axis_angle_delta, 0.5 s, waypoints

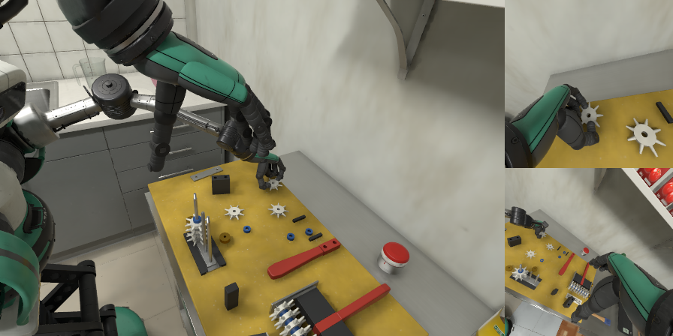R 395 -302 434, 0 0 -100, 100 0 0, 96, tips 15 -12 123, 21 106 124, 4 106 125, -13 107 122, -28 104 102. L 702 -38 66, 10 -36 -93, -97 -26 0, 15, tips 17 -25 106, 17 -66 107, 6 -44 67, -10 -40 60, -21 -40 54. Base. Camera 299 -564 613, 42 69 -59, 87 -49 6

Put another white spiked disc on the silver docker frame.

right position: -0.1 0.0 0.0
left position: -8.5 -2.5 7.7; rotation: 0.55 0.81 0.23 2.8; gripper: 0.0; thumb: 0.0 -0.6 -0.1; index: 0.1 0.5 -0.1; middle: 0.0 -0.1 -0.4; ring: 0.0 -0.1 -0.3; little: 0.0 -0.2 -0.3
base: 0.0 0.0 0.0
